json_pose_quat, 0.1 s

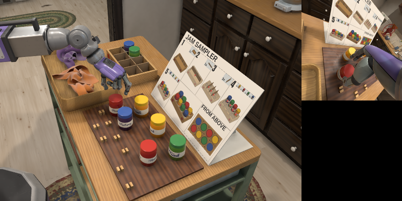R 547 -472 116, 1 0 -100, 50 -86 0, 66, tips 15 7 122, 24 88 123, 6 88 123, -9 31 79, -18 32 70. Base. Camera 14 -1176 769, 55 55 -63, 71 -70 2
{"arm": {"position": [0.547, -0.472, 0.116], "rotation": [0.000, 0.965, 0.261, 0.004], "gripper": 0.066, "thumb": [0.015, 0.007, 0.122], "index": [0.024, 0.088, 0.123], "middle": [0.006, 0.088, 0.123], "ring": [-0.009, 0.031, 0.079], "little": [-0.018, 0.032, 0.070]}, "base": [0.000, 0.000, 0.000]}

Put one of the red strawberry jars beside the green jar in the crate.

{"arm": {"position": [0.532, -0.482, 0.108], "rotation": [0.001, 0.966, 0.260, 0.001], "ring": [-0.009, 0.031, 0.078], "little": [-0.017, 0.032, 0.071]}}
